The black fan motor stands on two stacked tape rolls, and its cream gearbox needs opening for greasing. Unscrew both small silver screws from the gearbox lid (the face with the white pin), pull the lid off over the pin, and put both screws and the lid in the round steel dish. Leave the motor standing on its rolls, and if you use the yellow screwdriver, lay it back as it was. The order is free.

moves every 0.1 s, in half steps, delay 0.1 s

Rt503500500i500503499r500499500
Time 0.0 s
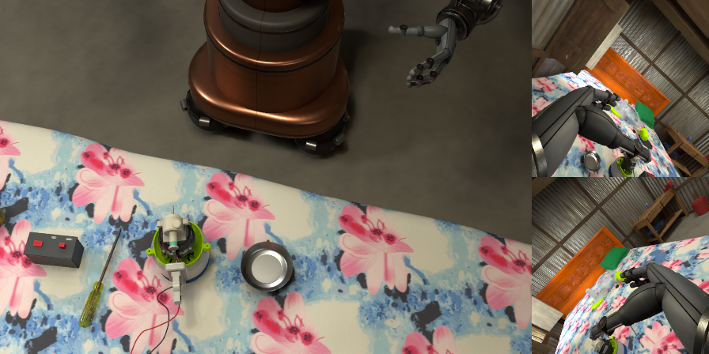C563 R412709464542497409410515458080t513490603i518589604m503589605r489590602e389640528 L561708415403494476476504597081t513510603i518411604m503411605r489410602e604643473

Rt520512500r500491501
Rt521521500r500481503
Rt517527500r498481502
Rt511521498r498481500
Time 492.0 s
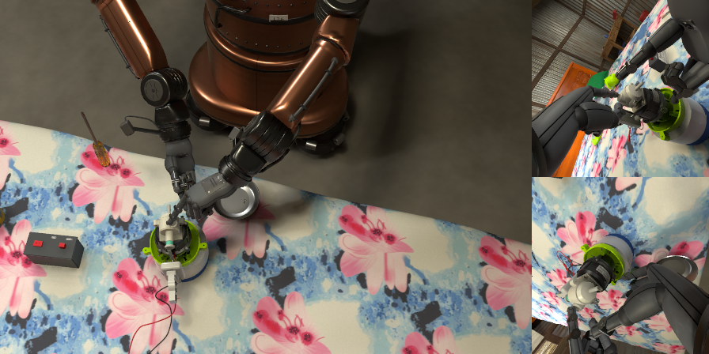C563 R463776379520505402506600506060t513490603i513589604m505537562r492534555e425715485 L472770367484594470587527541000t519441589i519403601m504466554r492468550e538722454

Li501492495
Li501493495
Li501494495
Li501494495
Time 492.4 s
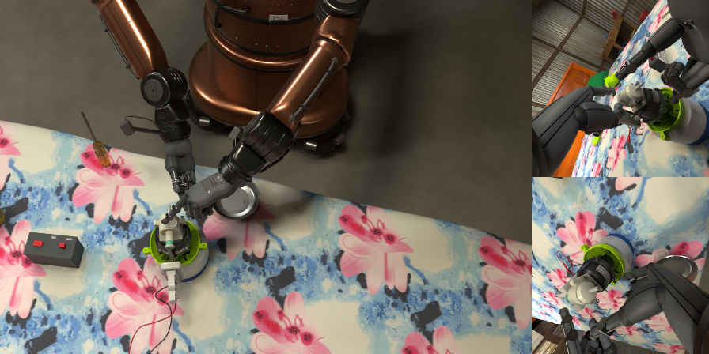C563 R463776379520505402506600506060t513490603i513589604m505537562r492534555e425715485 L472770367484594470587527541000t519441589i521393594m504466554r492468550e538722454

Li501494495
Li501494495
Li501494494
Li501494494
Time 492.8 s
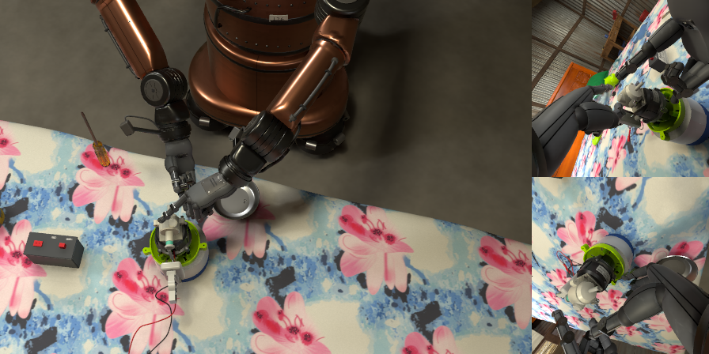C563 R463776379520505402506600506060t513490603i513589604m505537562r492534555e425715485 L472770367484594470587527541002t519441589i522386589m504466554r492468550e538722454

Li501494494
Li500494494
Rt500509501i500495501 L502500502i500496495
Rt500516501i500489501 L509504505506496501500
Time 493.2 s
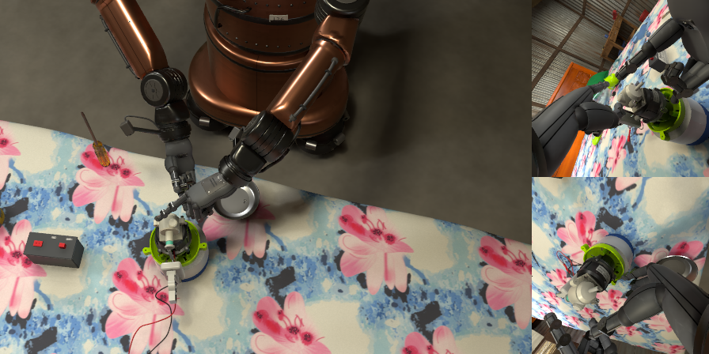C563 R463776379520505402506600506060t513490603i513589604m505537562r492534555e425715485 L472770367484594470587527540005t519441589i522380583m504466554r492468550e538722454

Ri500488501 L515508509514490503500i500499499
Rt500511500i500487500 L519508510516488505500
Rt500512500i500487500 L519508510516490505500
Rt500514500i500488500 L517510509512492503500
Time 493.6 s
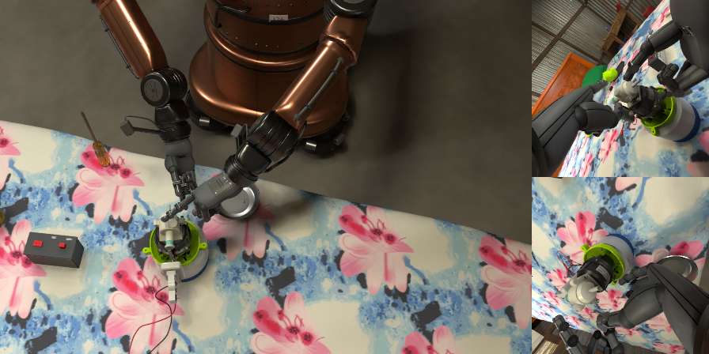C563 R463776379520505402506600506036t513507605i513573605m505537562r492534555e425715485 L475772369484596478584525549006t519441589i522379581m504466554r492468550e542721454

Rt500512500i500488500 L509510507510494501500
R503498492504502496500t500509500i500488500 L506510503
R504496482507504491500t500508500i500489500 L502512502502498500500
R504496480509504491500t500508498i501490498r500500499
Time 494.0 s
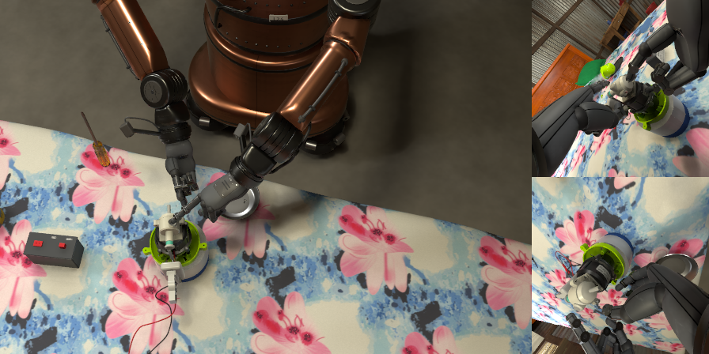C563 R463776378519506402508599508015t513520605i513559605m505537562r492534555e426714484 L477775370483597484581523553006t519441589i522379581m504466554r492468550e544722454

R502494482507504493500t500503500i500496500r500501500 L500502502
R501494484t500509497i501490497
R501498488t503523491i504477490m500500498r500500498
R501500492t500505499i500495499m501500500r500499500
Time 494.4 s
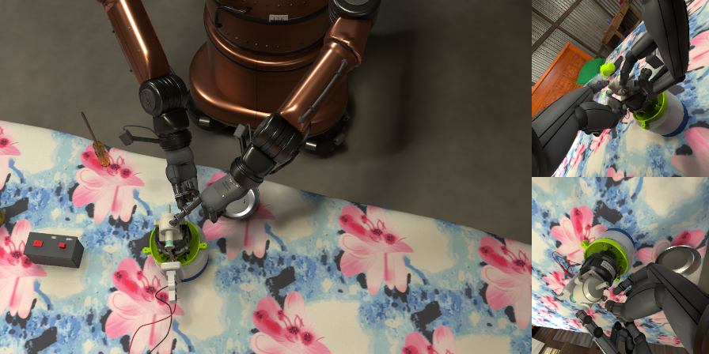C563 R464775374517510402512599512001t513529603i514548604m505537562r492534555e432711481 L477776370483597484581523554006t519441589i522379581m504466554r492468550e544722454

R502498498t501512496i502490496m500500498r500500498
Rt499491503i498511504m500500501r500500501
Rr500500501
hold
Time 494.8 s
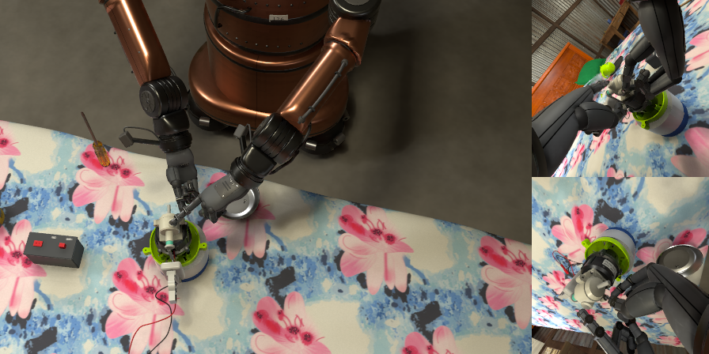C563 R464775373517510402512599512000t513532603i514546604m505537561r492534554e433712480 L477776370483597484581523554006t519441589i522379581m504466554r492468550e544722454

Rt500496501m500500501
R500500500
hold
hold
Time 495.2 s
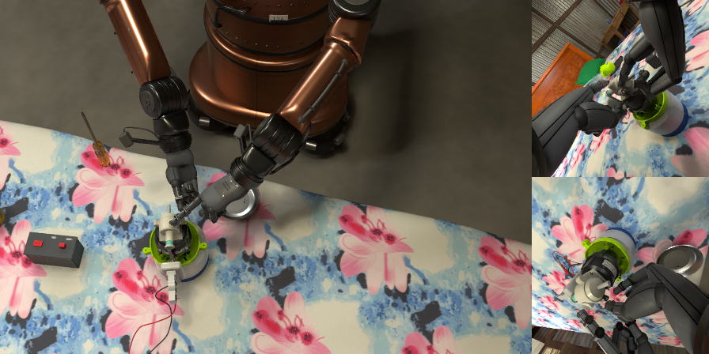C563 R464775373517510402512599512007t513526604i513553606m505537562r492534555e433712480 L477776370483597484581523554006t519441589i522379581m504466554r492468550e544722454

R500500502
hold
hold
L498500504
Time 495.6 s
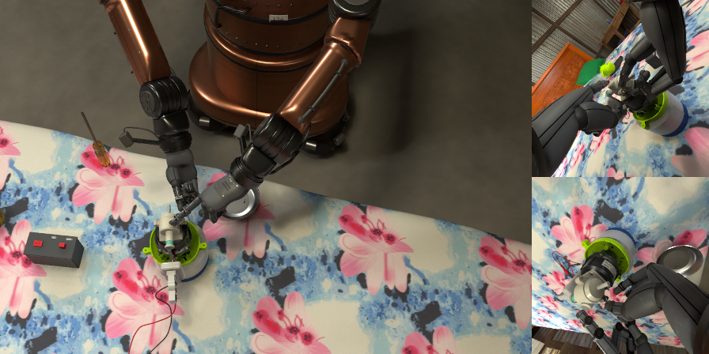C563 R464775373517510402512599512007t513525605i513553606m505537562r492534555e433712480 L477776370483597484581523554006t519441589i522379581m504466554r492468550e544722454

L497502506
L498504504
hold
L502504500
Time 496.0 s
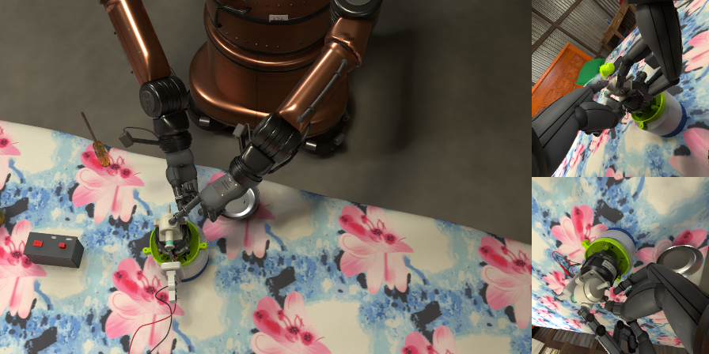C563 R464775373517510402512599512007t513525605i513553606m505537562r492534555e433712480 L477776371483597484581523554006t519441589i522379581m504466554r492468550e545722454

L504504498
L504504498i500498498
L504506498i501496494
Li500496493
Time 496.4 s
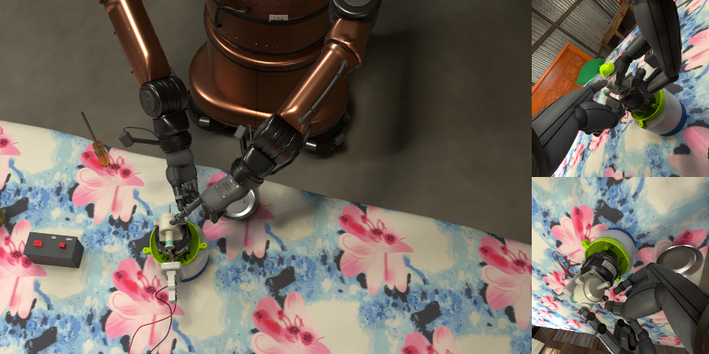C563 R464775373517510402512599512007t513525605i513553606m505537562r492534555e433712480 L477777370483597484581523554006t519441589i523378579m504466554r492468550e545723454

Li500496493
Li500496493
Li500499499
Li500502503
Li500503505
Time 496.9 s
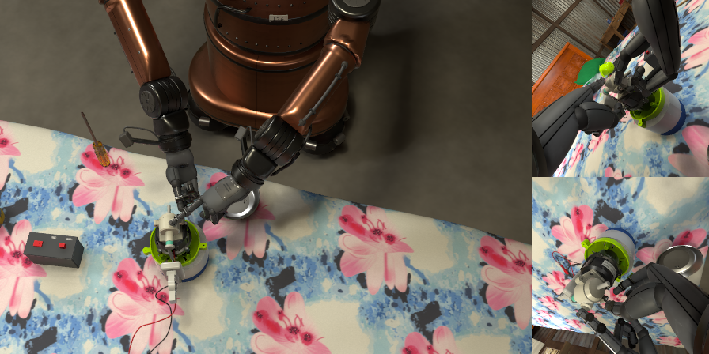C563 R464775373517510402512599512007t513525605i513553606m505537562r492534555e433712480 L477778370483597484581523554008t519441589i523375575m504466554r492468550e544723454

Li500504505
L502502502
L504506504i500500501
L505510506i500497495
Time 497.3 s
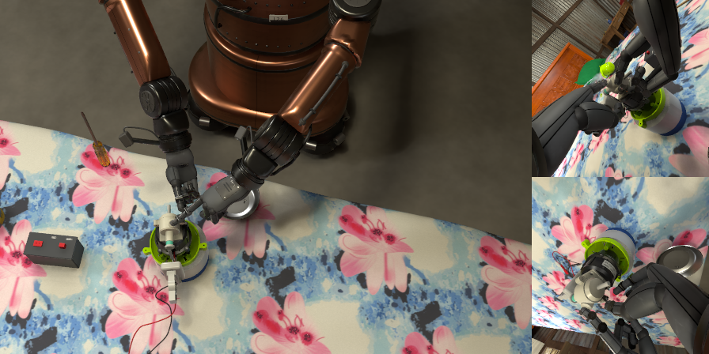C563 R464775373517510402512599512007t513525605i513553606m505537562r492534555e433712480 L477778370483597483581523554007t519441589i523377579m504466554r492468550e544723454

L505510506i500496493
L502506504i500499498
L500504502i500506508
L500504500i500512515
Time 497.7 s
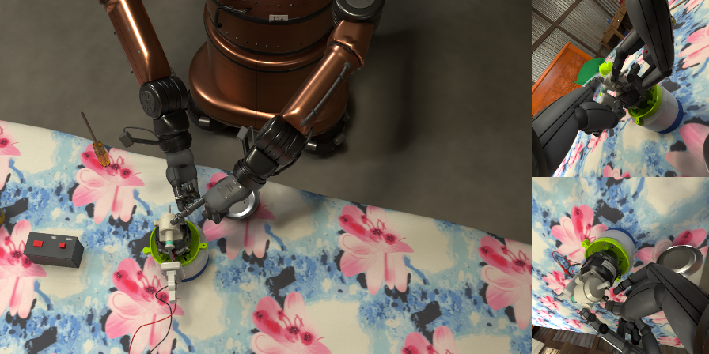C563 R464775373517510402512599512007t513525605i513553606m505537562r492534555e433712480 L478779371483597484581523554009t519441589i523373572m504466554r492468550e546724454

L500504500i501512515
L502508502i501513514
Li501513514
Li501513514
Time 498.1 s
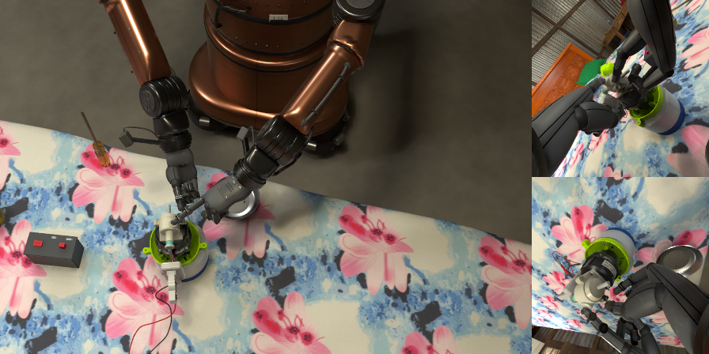C563 R464775373517510402512599512007t513525605i513553606m505537562r492534555e433712480 L478779371482597483581525554007t519441589i523376576m504466554r492468550e546724454

L502512502i501512513
hold
hold
R499502494500500496500 Li500512512
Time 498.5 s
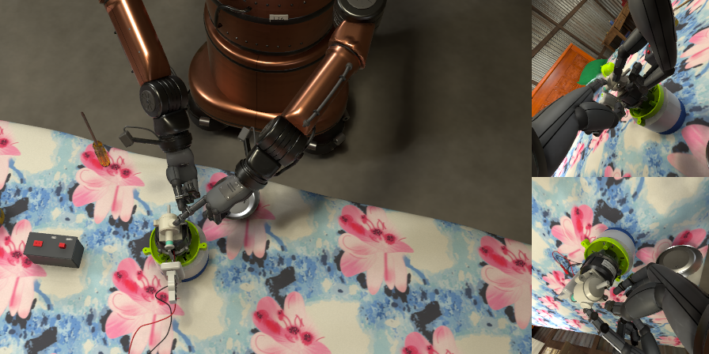C563 R464775373517510402512599512007t513525605i513553606m505537562r492534555e433712480 L478779371481597482580525554006t519441589i523378579m504466554r492468550e547725454

R497502490501500492500
R497502490501500492500
R497500490
R497502492500500498500
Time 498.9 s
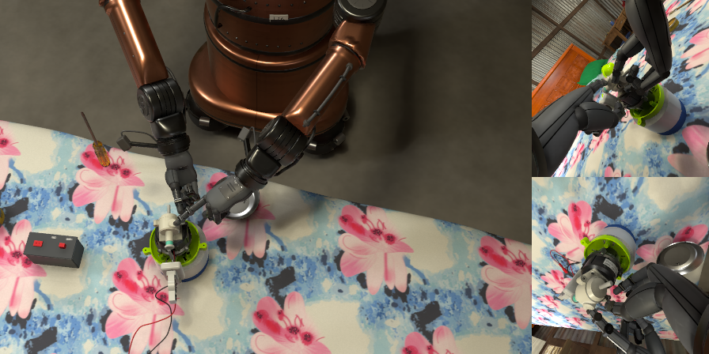C563 R464775372518509402517598512007t513525605i513553606m505537562r492534555e433714480 L478779371481597482580526554006t519441589i522379580m504466554r492468550e547725454

R499500494
R500500496 Li501510511
R500500496 Li501510510
Li501511511
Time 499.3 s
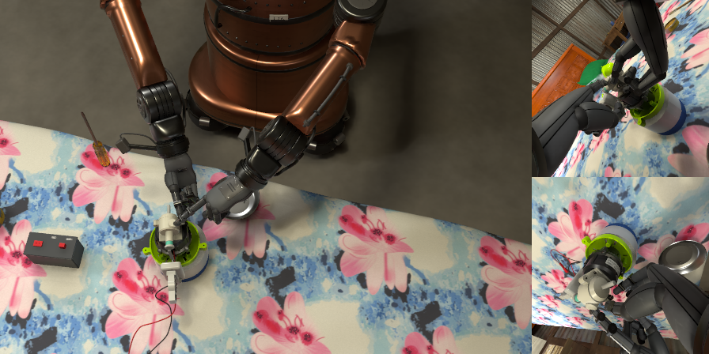C563 R464775371518509402517598512007t513525605i513553606m505537562r492534555e434716480 L478779371481597482580526554006t519441589i522379581m504466554r492468550e547725454

R500502498 Li502508508
hold
Li502506506
Li502506506
Li502506506
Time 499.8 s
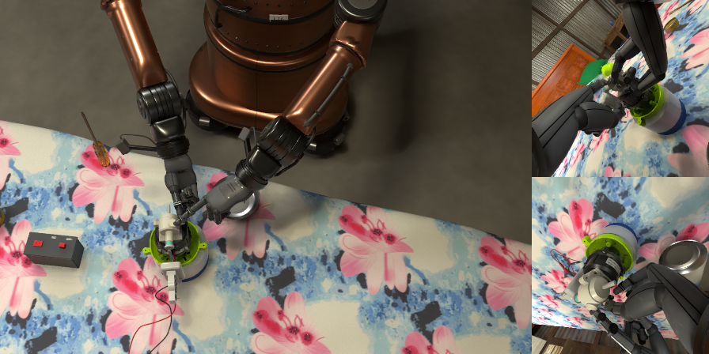C563 R464776370518509402517598512007t513525605i513553606m505537562r492534555e434717480 L478779371481597482580526554006t519441589i523378580m504466554r492468550e547725454

hold
R498500498 Li501509509
Li501511511
Li500513513
Li500512512
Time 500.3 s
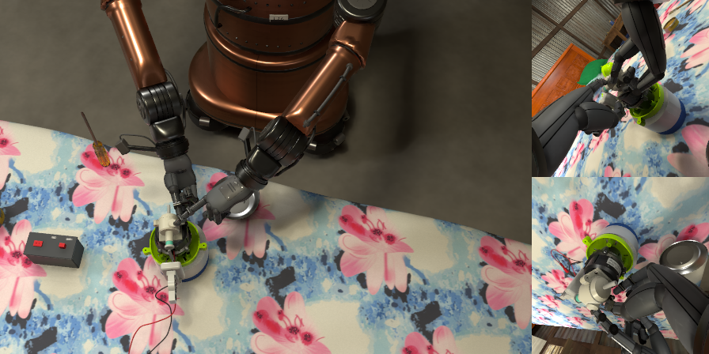C563 R464776370518509402517598512007t513525605i513553606m505537562r492534555e434717480 L478779371481597482580526554006t519441589i523378580m504466554r492468550e547725454

hold
Rt500505500i501494500
R500502502 Li501512511
Rt500505500i501493500 Li501511511
R500500500t500505500i501493500
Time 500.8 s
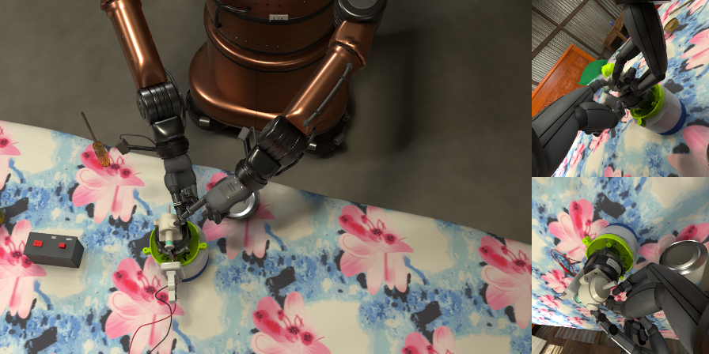C563 R464776370518509402517598512002t513528605i513549606m505537562r492534555e434717480 L478779371481596482580526554006t519441589i522379581m504466554r492468550e547725454

Rt500505500 Li502511511
Rt500503499i500495498
Rt501507497i501492496m500499498r500500498
Rt501510496i502490496m500500497 Li502510509
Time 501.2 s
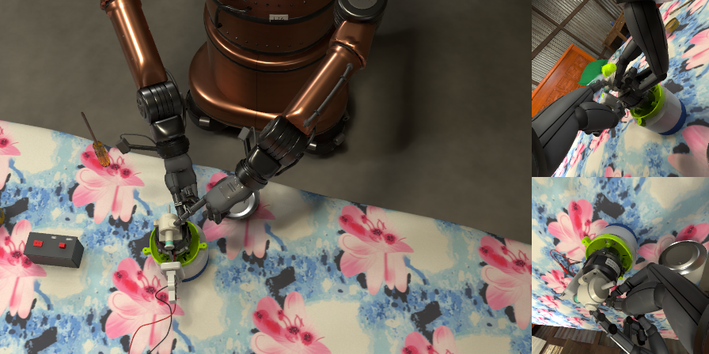C563 R464776371518509402517598512000t513530605i514545606m505537562r492534555e434716480 L478779371481596482580526554006t519441589i523379581m504466554r492468550e547725454

Rt501511496i502491496m500500497r500500497 Li502508508
Rt501508497i501495497m500500497 Li501507507
Rt502505498i500497498m500500497r500500498
Rt501505500i500497499r500500498 Li499504503
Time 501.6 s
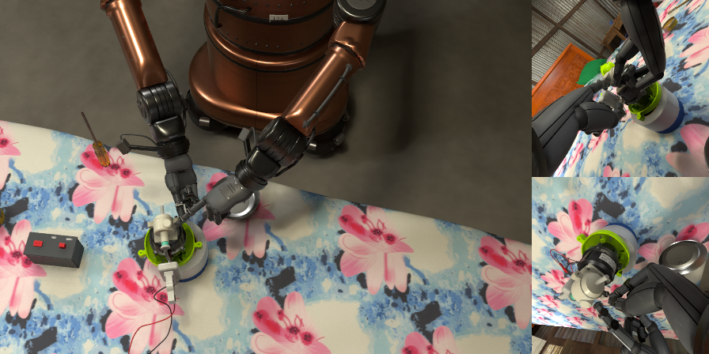C563 R464776370518509402517598512000t512534603i515539604m505537559r492534552e434716480 L478780371482597483581524554003t519441589i524384586m504466554r492468550e547725454

Rt501507499i500496499m500500497 Li499496496
Rt502509498i501495498r500501498 Li498491489
R500500500 Li499488486
R500500504t503511496i502491496m500501499 L502494500i500495495
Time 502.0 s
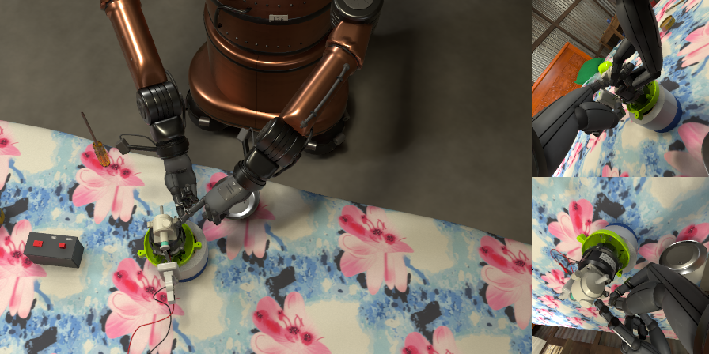C563 R464776370518509402517598512000t511534604i514541605m505537555r492534550e434716480 L478781371483597484581523554005t519441589i522380581m504466554r492468550e545725454

R499498512i502490496m500501498r500501498 L502484502500500502500
R496498520i501490496e484470505 L508478501503496508500i501504505
R494498523 L512478501507488515500i500503504
R490498525500496500500m500500499r500501499 L514480503512482525500
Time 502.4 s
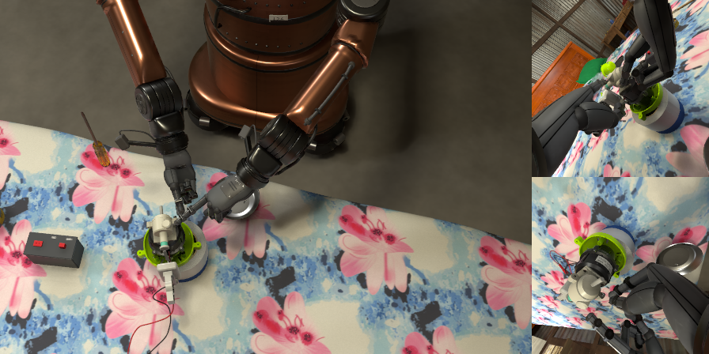C563 R463776373518509402517598512000t511536604i516541605m505538554r492535548e432713481 L479777371480597485579525556006t519441589i522378579m504466554r492468550e548723454

R474498528498492502500 L518484502515478533500
R462496529498490504500t503509497 L518484502517474537500i500501501
R457494530498488504500 L516486503517472537500
R455494530498488504500 L512488503518472539500
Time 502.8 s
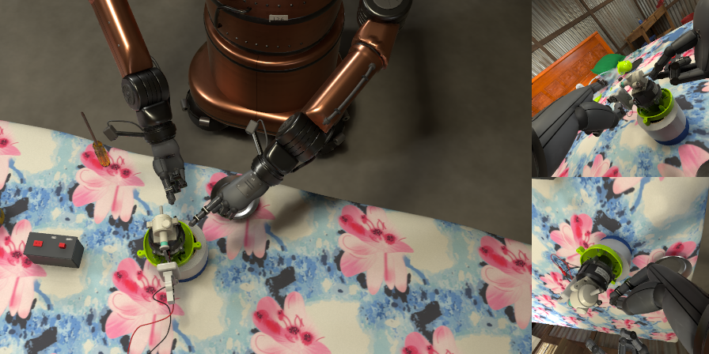C563 R457775379524509403515598512000t510536604i514542605m505538553r492536547e425709484 L482773372459590490559535572006t519441589i522379581m504466554r492468550e559725454

R453494530496486504500 L505490506520472538500
R460494526498488504500 L499494508521472536500
R477496514498494502500 L493496511521472536500
L491496511523472536500
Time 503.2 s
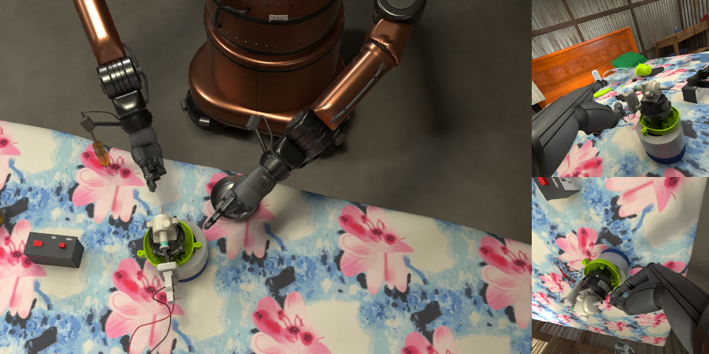C563 R448774385532508406511599512000t510535604i514541605m505538553r492536547e414712492 L482771373436577491531536588005t519441589i522380581m504466554r492468550e566725456

R502500500 L491496511523472536500
L491500509521470534500
L492506505521468532500
L494510499519466532500
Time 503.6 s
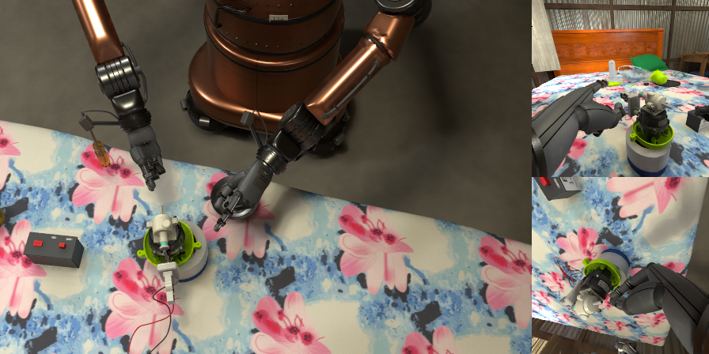C563 R448774385532508406511599512000t510535604i514541605m505538553r492536547e413713493 L480770375420558487502525597005t519441589i522380581m504466554r492468550e566718454

L496512496517464533500
L496514496519464530500e478506498
L493514495519464530500e474510498
L496514496514470525500
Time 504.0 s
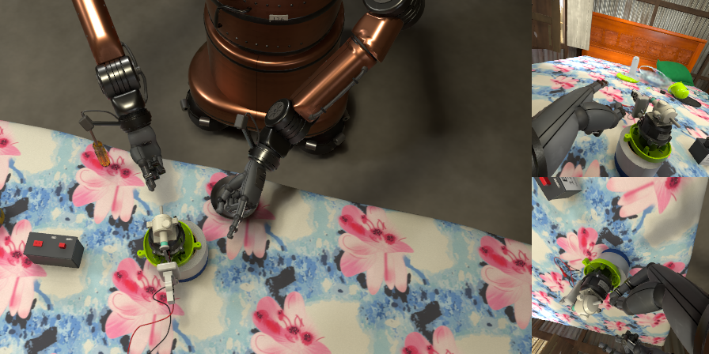C563 R448774385532508406511599512000t510535604i514541605m505538553r492536547e413713493 L478773373413540471471507595005t519441589i522380581m504466554r492468550e562718454

L498508498507484513500
hold
hold
hold
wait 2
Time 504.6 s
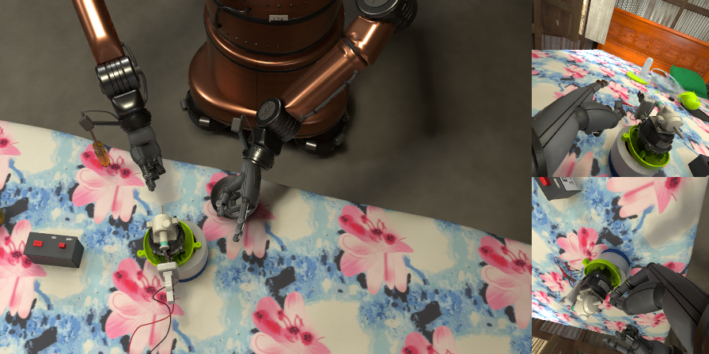C563 R448774385532508406511599512000t510535604i514541605m505538553r492536547e413713493 L478774373413534463461500592005t519441589i522380581m504466554r492468550e559721454

R500498502
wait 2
Lt498509505i499508508m500502507r500502507
Lt494547516i496541524m500487540r498490538
Lt494563514i496530521m499452550r497451552
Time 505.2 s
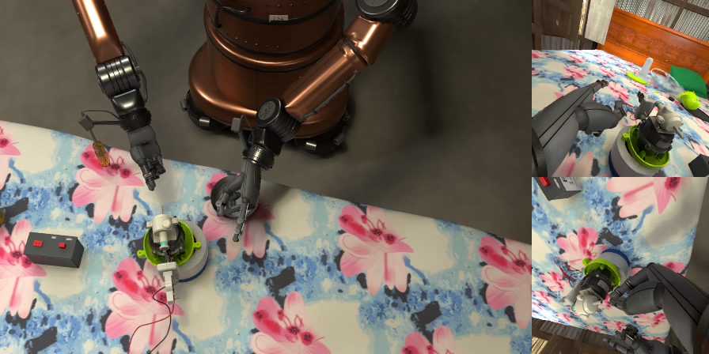C563 R448774385532508406511599512000t510535604i514541605m505538553r492536547e413712493 L478774373413534463461500592006t519442590i522381583m504467555r492469551e559721454

Lt496555508i497519512r497448542
Li499506503r499457516
Lt499513498m500481501r501482500
Lr500490499
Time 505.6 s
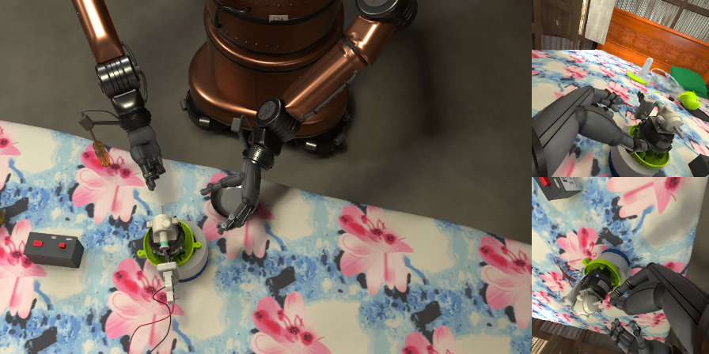C563 R448774385532508406511599512000t510535604i514541605m505538553r492536547e413712493 L478774373413534463461500592074t513503605i518410604m503422605r489423603e559721454

Lm500495500
hold
Lr500499500
hold
hold
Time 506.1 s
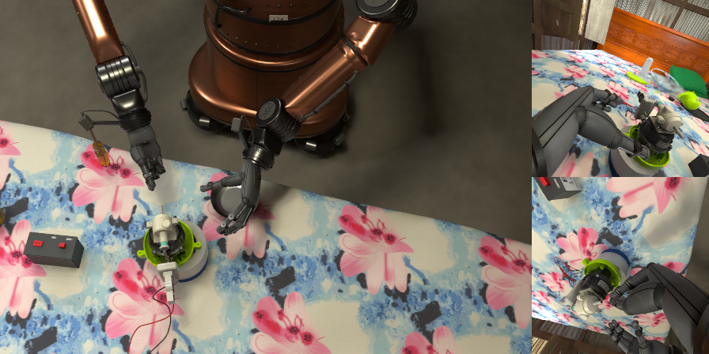C563 R448774385532508406511599512000t510535604i514541605m505538553r492536547e413712493 L478774373413534463461500592081t512508604i518413605m503414605r489413602e559721454

hold
L492502499
L484506495500498500500
L479510494500496500500
L481510494
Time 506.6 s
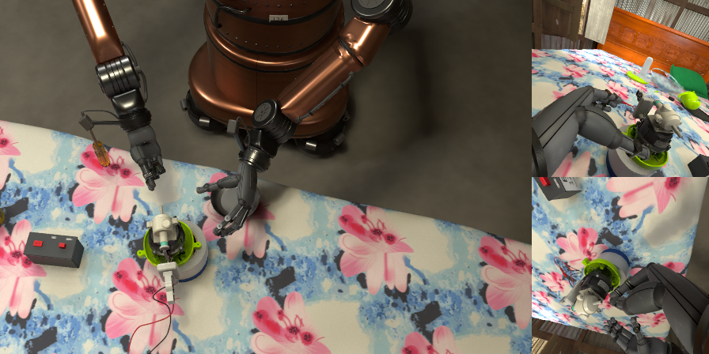C563 R448774385532508406511599512000t510535604i514541605m505538553r492536547e413712493 L476775372414534463460500592081t512508604i518413605m503414605r489413602e557722454

L479510494500498500500
L477508492500498500500
L475510490500498500500
L473510486
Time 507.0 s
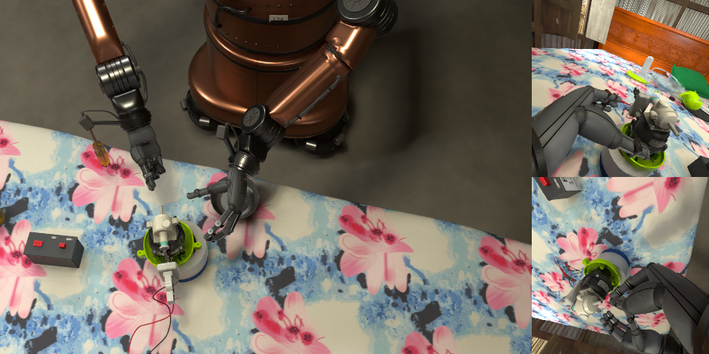C563 R448774385532508406511599512000t510535604i514541605m505538553r492536547e413712493 L471778370414534461459500591081t512508604i518413605m503414605r489413602e551724454

L471510487
L471510487
L471512489
L473510490
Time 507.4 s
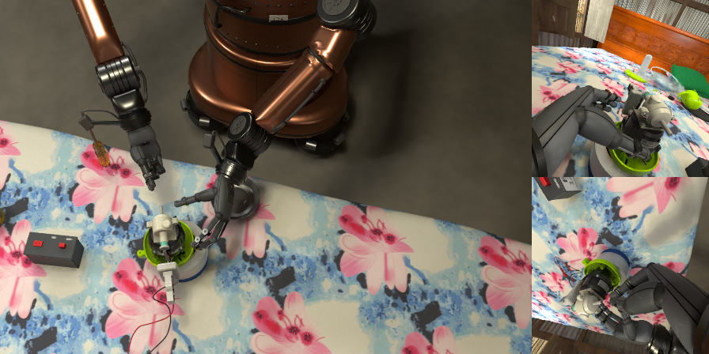C563 R448774385532508406511599512000t510535604i514541605m505538553r492536547e413712493 L464780367414534461458500591081t512508604i518413605m503414605r489413602e542729455

L475508490
L477506490
L477506490
L481508490
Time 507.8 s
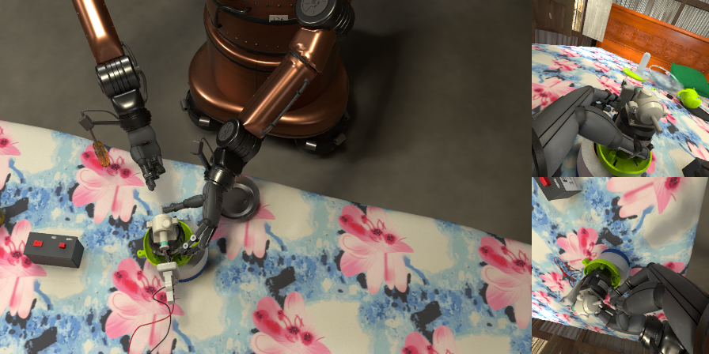C563 R448774385532508406511599512000t510535604i514541605m505538553r492536547e413712493 L459782364415534461458500591081t512508604i518413605m503414605r489413602e532733458

L488506495
hold
hold
hold
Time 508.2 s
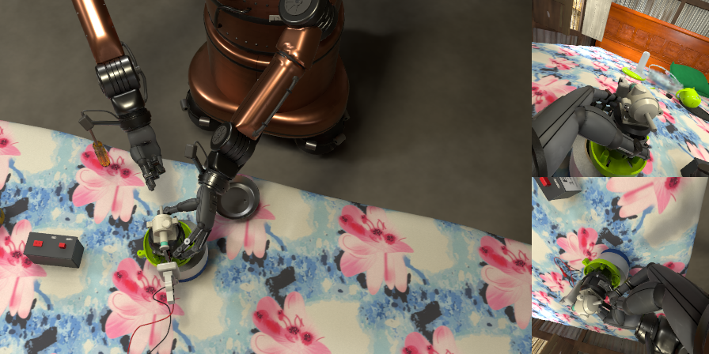C563 R448774385532508406511599512000t510535604i514541605m505538553r492536547e413712493 L457783363415534461458500591081t512508604i518413605m503414605r489413602e524737462

Lt500497501i500504501m500504500r500504500
Lt500494500i500507500m500505500r500505500
Lm500505500r500505500
Lt500496500i500505500m500505500r500505500
Lt500496500i500506500m500505500r500505500
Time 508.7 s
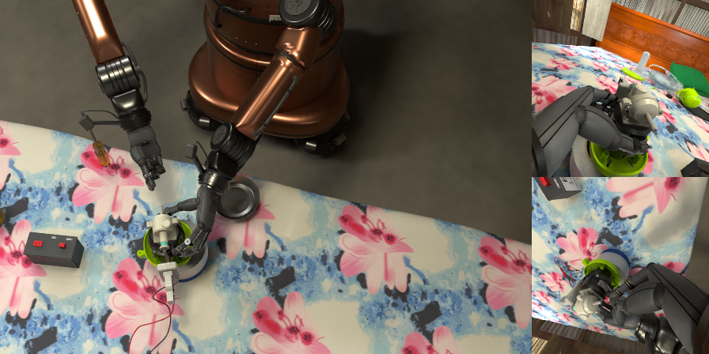C563 R448774385532508406511599512000t510535604i514541605m505538553r492536547e413712493 L457783363415534461458500591070t513502605i518420605m503419605r489418602e524737462

Lt500495500i500506500m500505500r500505500
Li500505500m500505500r500505500
Lt500496500i500506500m500505500r500505500
Lt500501500i500501500m500505500r500501500
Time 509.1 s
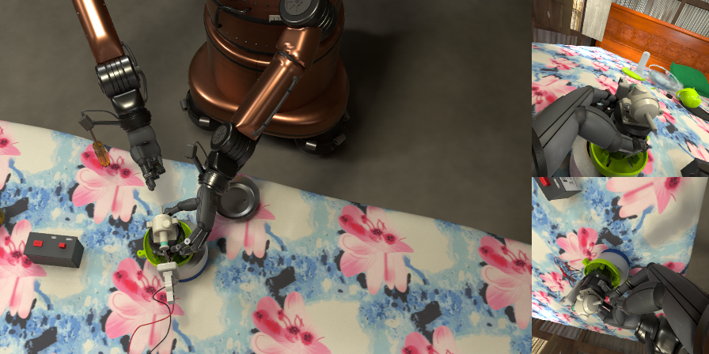C563 R448774385532508406511599512000t510535604i514541605m505538553r492536547e413712493 L457783363415534461458500591060t512498604i518426605m504426605r489424602e524737462

Lm500505500
Lt500495500i500503500m500501500r500501500
Lt501480500i500511500m500503500r500502500
Lt502467496i499518499m500507499r500504500
Lt502463494i499520498m500510499r500506500
L504498500i499521497m500511498
L508496501t502464493
L510496501500502500500r501506500
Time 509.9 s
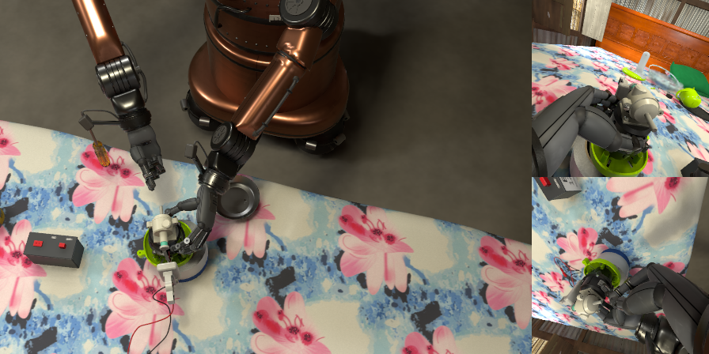C563 R448774385532508406511599512000t510535604i514541605m505538553r492536547e413712493 L457783363415534461458500591056t512496605i518428605m503427605r489425602e525736462

L512496501500504500500
L514496501500506500500
L514498501500506500500
L512500501500504500500
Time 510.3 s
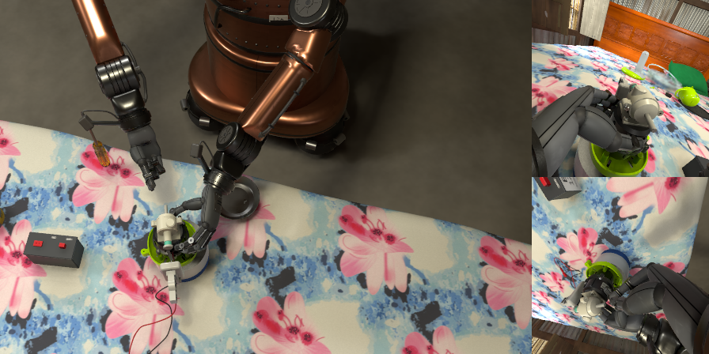C563 R448774385532508406511599512000t510535604i514541605m505538553r492536547e413712493 L459783364414535463461500592056t512496605i517428605m503427605r489425602e530735460

L508500501500504500500
L506500501
hold
hold
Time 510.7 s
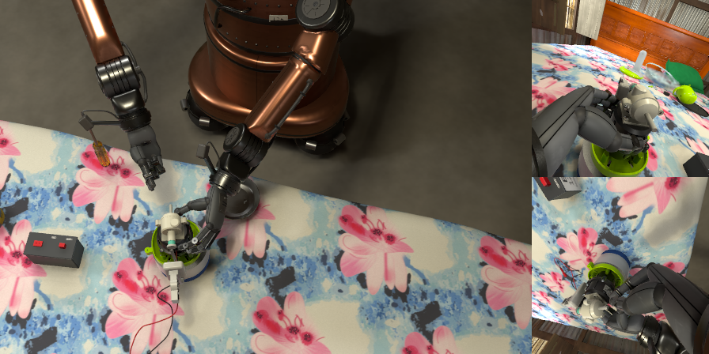C563 R448774385532508406511599512000t510535604i514541605m505538553r492536547e413712493 L461783364413535466464500593056t513496605i518428605m503428605r490425602e532735459

Lt502469495i500518498m500509499r500505500
Lt500487500i500508500m500504500r500502500
Lt500501500i500499500m500499500r500499500
Lt500503500i500497500m500497500r500497500
Lt500504500i500495500m500495500r500495500
Lt500510499i499490500m500488500r500488500
Lt500508500i500490500m500490500r500492500
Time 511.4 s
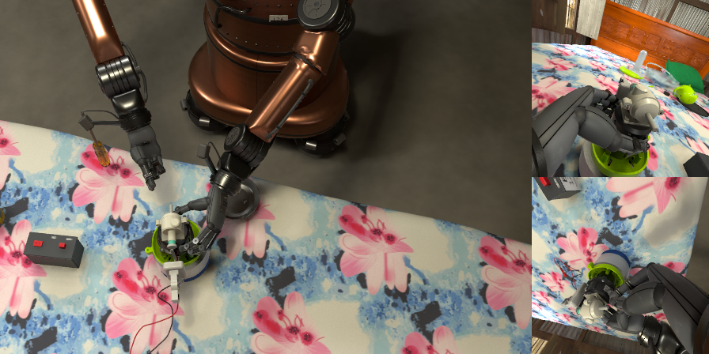C563 R448774385532508406511599512000t510535604i514541605m505538553r492536547e413712493 L461783364413535466463500593064t513500605i518424606m503424605r489421602e533735459

hold
hold
Lt500499500
hold
hold
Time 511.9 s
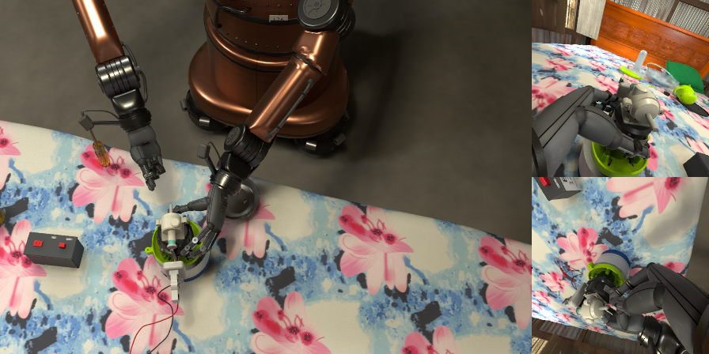C563 R448774385532508406511599512000t510535604i514541605m505538553r492536547e413712493 L461783364413535466463500593079t513507604i518415605m503415605r489414602e533735459

hold
L510494505
L525490510
L535488511
L533486513
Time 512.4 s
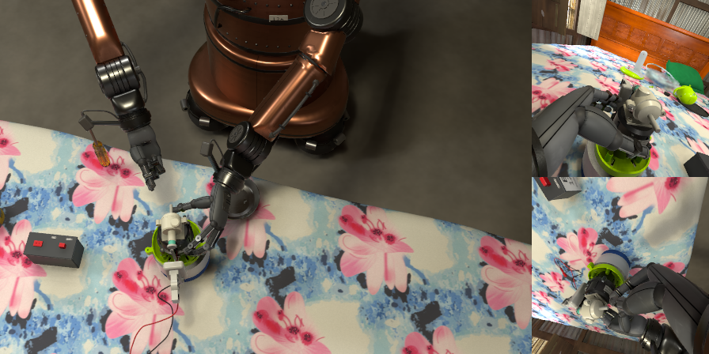C563 R448774385532508406511599512000t510535604i514541605m505538553r492536547e413712493 L464782365413535466463500593079t513507604i518415605m503415605r489414602e538733457

L533482513
L535476515
L537472515
L535470513
